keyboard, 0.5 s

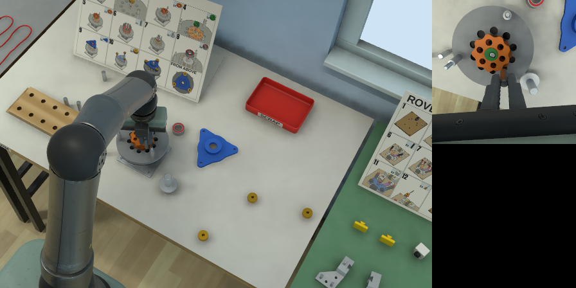R -133 1350 825, 0 100 0, 100 0 -5, 11. Base. Camera 2303, 3 86 52, 100 -3 0

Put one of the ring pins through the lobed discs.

> f23 x11
